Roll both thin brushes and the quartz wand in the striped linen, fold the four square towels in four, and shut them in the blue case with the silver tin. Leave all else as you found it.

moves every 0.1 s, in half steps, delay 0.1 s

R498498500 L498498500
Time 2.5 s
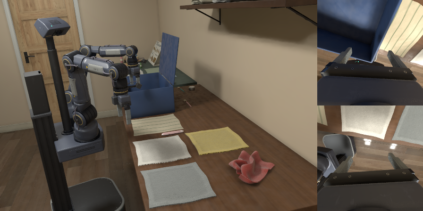C520 R451623558500600500544500410110e388556605 L453622703500600500543500410110e377562724

L494496508
L488492519501498498500
L480484534501496496500
L473478546503496495500
L466472562503496495500
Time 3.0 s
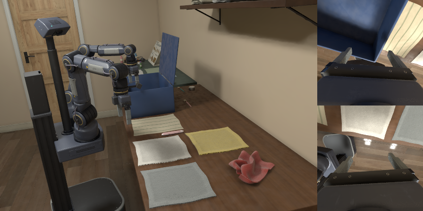C520 R451623558500600500544500410110e389556605 L450620708502600501545500411110e374561726

R496498501 L461466574505494495500
L457462581504492493500
L457462581504492493500
L455464584504494493500
L455464582507494494500
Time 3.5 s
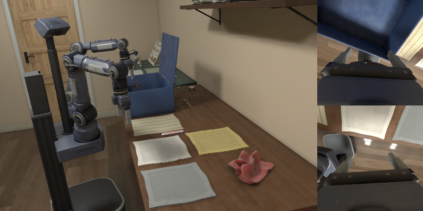C520 R451623558500600500544500410110e389556605 L441611728507600505550500413110e360557734

L455462584507492494500
L455462584504492493500
L455462584504494493500
L455462584506494492500
L455462584506492492500
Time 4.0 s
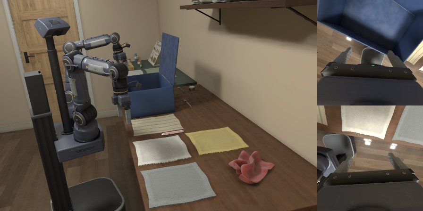C520 R451623558500600500544500410110e389556605 L430602750514599510555501417110e346556740

L455462584504492493500
L455462584505492495500
L457462581505492495500
L457462583506492492500
L455464584506492492500
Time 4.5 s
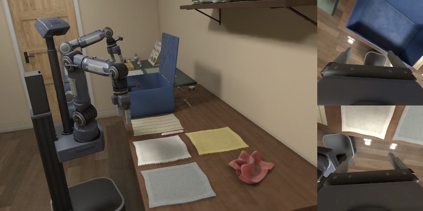C520 R451623558500600500544500410110e389556605 L419592772519597515561500421110e336557743

L458466577505494495500
L465470565505494495500
L475476550
L480482536503496497500
L487490522501498498500
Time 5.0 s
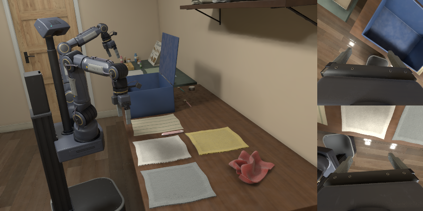C520 R451623558500600500544500410110e389556605 L410584789523595519565500424110e333558744

hold
hold
hold
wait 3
L496498499
hold
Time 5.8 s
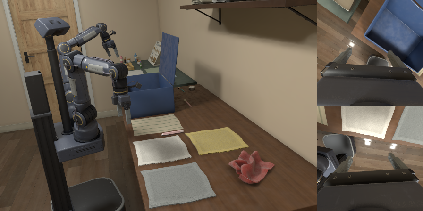C520 R451623558500600500544500410110e389556605 L409584791524595520565500424110e332558744

hold
hold
B500501499
B499505494
B497513486
L497500503 B495522476
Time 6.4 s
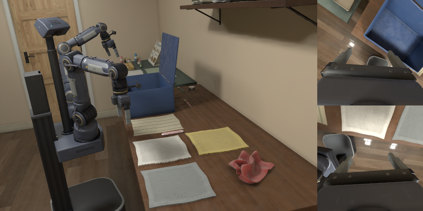C520 R450623558500600500543500410110e388556605 L410583791524595520565500424110e332558745

B493531466
B491539457
B490546449
B489553442
B488560434
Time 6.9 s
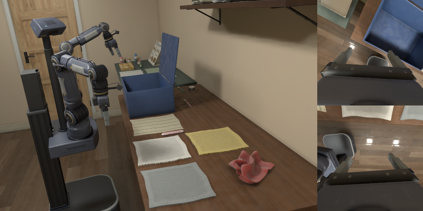C520 R424623560500600500531500405110e369556615 L415583796526595517554500416110e332558760

B487565429
B487568426
B487569425
B487571422
B487571422
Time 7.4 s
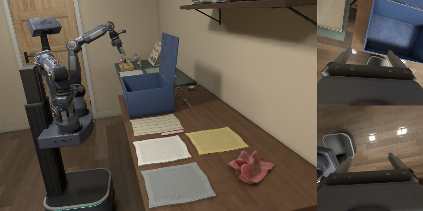C520 R375623573500600500505500400110e336556640 L427583803529595509531500405110e338558790

B487570423
B488566428
B488562431
B488558436
B489552443
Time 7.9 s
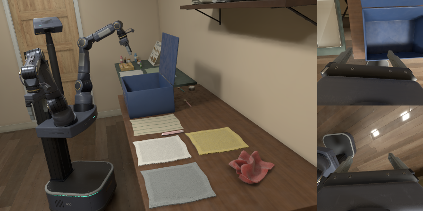C520 R329623599500600500478500402110e310556675 L442584807531595501504500400110e353558819

B491546450
B492538458
B493529467
B495521477
B497512487
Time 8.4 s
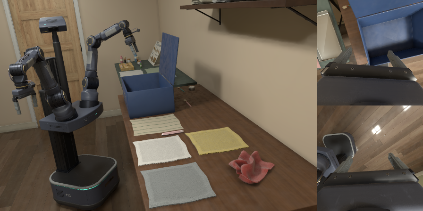C520 R305623623500600500462500408110e299556700 L452584808530595496487500401110e366558834

hold
hold
hold
hold
hold
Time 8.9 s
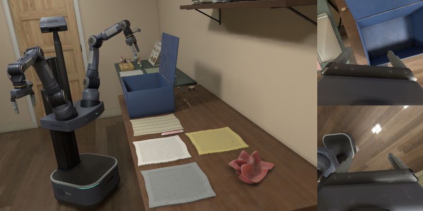C520 R302623625500600500459500409110e298556703 L453584807530595495484500401110e367558836

B499502500
B497511500
B494524500
B491537500
B489547499
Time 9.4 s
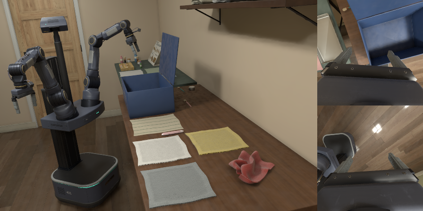C520 R303624629500600501459501409110e299556708 L453583811531595495484500401110e368558841

B487556499
B485561499
B484562500
B485561500
B486557500
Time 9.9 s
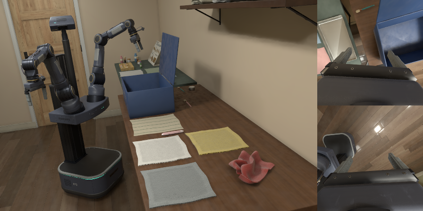C520 R308623660500600500459500409110e304556737 L459584841530595495484500401110e374558870

B488550499
B490540499
B493528500
B496514500
hold
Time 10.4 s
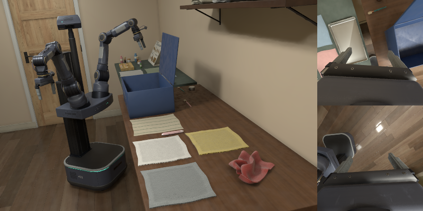C520 R312623684500600500459500409110e308556761 L463584866530595495484499401110e378558894

hold
hold
hold
hold
hold
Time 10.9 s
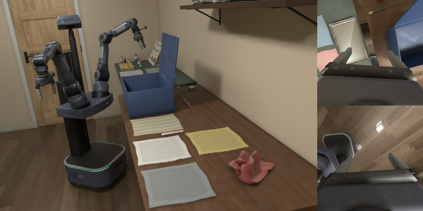C520 R312623684500600500459500409110e308556762 L463584866530595495484500401110e378558895

hold
R498494500 L498494500
R499484502e500484500 L499484502e500484500
R499470502e500468500 L499470502e500468500
R498458500e500458500 L499458502e500458500
R498450500e500458500 L498450500e503458497
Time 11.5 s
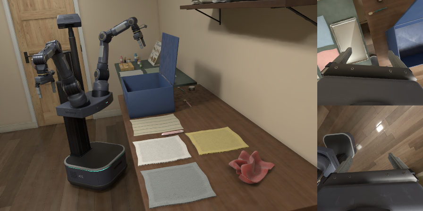C520 R312620684500600500459500409110e308553762 L463580866530595495484500401110e378554895

R500448502e500458500 L498448500e503456497
R500450502e500458500 L499452502e501458498
R498458500e500458500 L500458502e500458500
R498456500e500456500 L500456500e502456500
R499458502e500458500 L498456500e500458500
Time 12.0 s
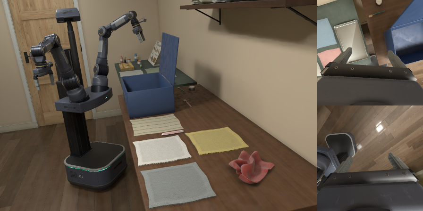C520 R312607684500600500459500409110e308542762 L463567866530595495484500401110e379543894

R499456502e500458500 L499456502e500458500
R498458500e500458500 L499460502e498458500
R500460500e500458500 L499460502e498458500
R500458500e500458500 L498458500e500458500
R499456502e500458500 L498456500e500458500
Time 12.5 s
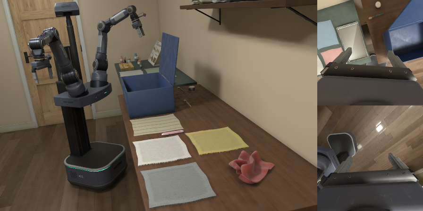C520 R312596684500600500459500409110e308531762 L463557866530595495484500401110e379532894

R499460502e500458500 L499462502e499458502
R499472502e500460500 L499472502e497460505
Re500476498 L499486502e497476505
hold
R498498500
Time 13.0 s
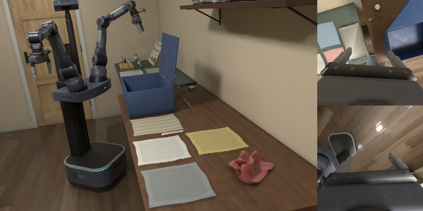C520 R312588684500600500459500409110e308521762 L463549866530595495484500401110e378522895

hold
hold
B501501500
B506506500
B517515500
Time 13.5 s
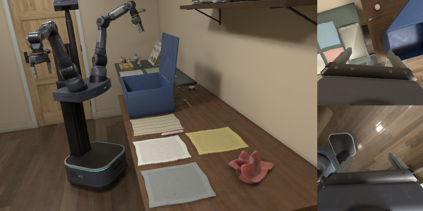C520 R312588684500600500459500409110e308521762 L463549866530595495484500401110e378523895

B528524500
B535530500
B535531500
B529525500
B518515500
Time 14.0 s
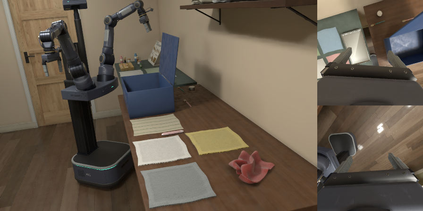C520 R330588690500600500459500409110e326521768 L482549872530595495484500401110e396523900

hold
hold
hold
hold
hold
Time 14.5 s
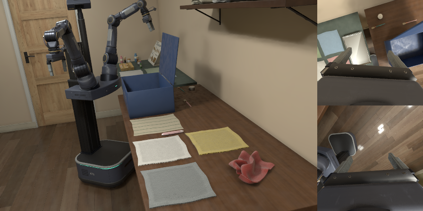C520 R334588691500600500459500409110e331521769 L486548873531595495484500401110e401523902

hold
hold
hold
L504510501500504500500
L512524499500510500493
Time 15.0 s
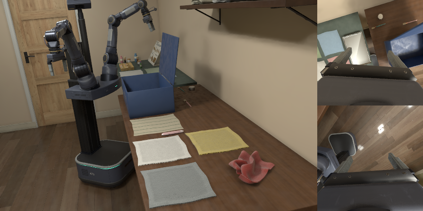C520 R335588691500600500459500409110e331521769 L487549873530595495484500401110e402523902

L521538495500518498500
L527550493498524499486
L533564494498528499500
L539574492498532499478
L543580489500536498500
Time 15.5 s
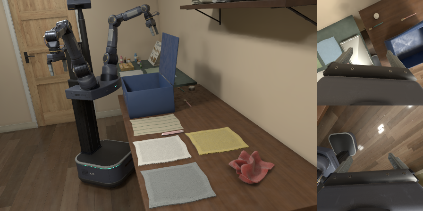C520 R335588691500600500459500409110e331521769 L493560871530595489467499405096e403523901

L545580491500536498493
L543580491497536497500
L543582491497536497493
L541580490497536497500
L541580490500538498493
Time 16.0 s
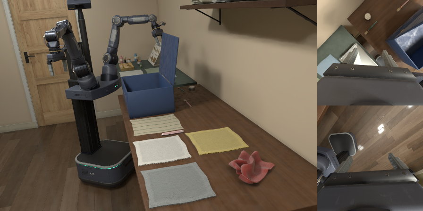C520 R335588691500600500459500409110e331521769 L505581868526594478439499421074e413524896

L543580491500538498500
L543580491497536497492
L541580492497536497500
L539578492500536498493
L541580492500536498500
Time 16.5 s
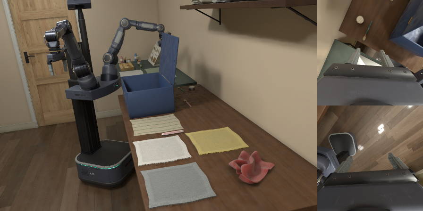C520 R335588691500600500459500409110e331521769 L516603865518593469416499446059e429531891

L539576490497534497495
L533568494497530497500
L528556495498526499500
L522540497500520498500
L516530496500514498500
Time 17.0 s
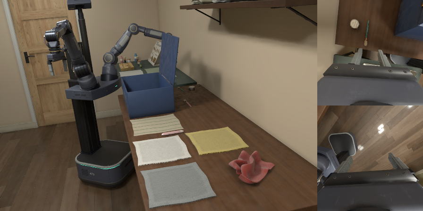C520 R335588691500600500459500409110e331521769 L526622863509593464404499473047e446544890

L506514499
L500504500500502500503
hold
hold
hold
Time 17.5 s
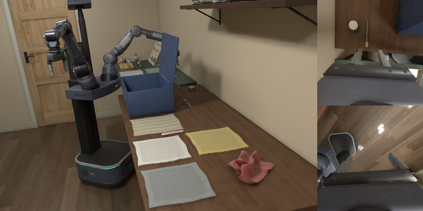C520 R335588691500600500459500409110e331521769 L528626862507593463402499479047e450548890

L498498500500500500503
L498498500500500500495
hold
hold
hold
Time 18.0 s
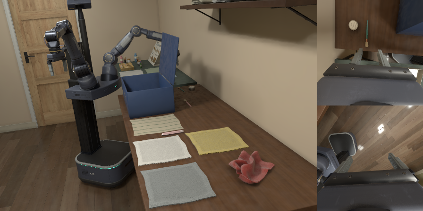C520 R335588691500600500459500409110e331521769 L528626862507593463402499479045e450548890

L501510496502498500500
L505524486504498501500
L511540477509498502500
L515552471511498501497
L518566465513498503507
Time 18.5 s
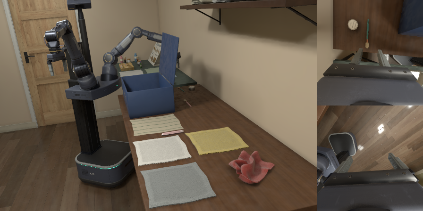C520 R335588691500600500459500409110e331521769 L530633859507594468402499478045e452550887

L520576458517498502500
L523582453517498502500
L523584453517496502505
L520588456515496502500
L516586465513498501500
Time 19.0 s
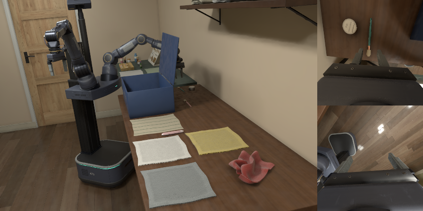C520 R335588691500600500459500409110e331521769 L536654847505598482403500475042e461564873

L510580475
L505570486502500500500
L500552494
L499536496
L500518498
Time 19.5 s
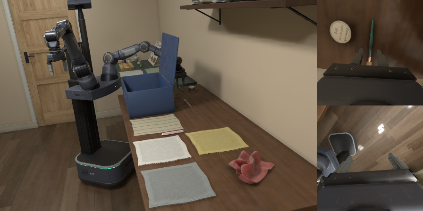C520 R335588691500600500459500409110e331521769 L538672842504599486403500475040e466580866

hold
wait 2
L499500502
L499502502
L499504502
L498504500
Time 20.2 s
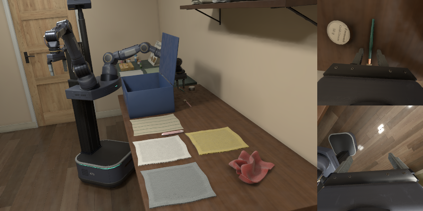C520 R335588691500600500459500409110e331521769 L538674842504599486403501475040e467582866

L498504500
L498504500
L499506502
L499504502
L498504500
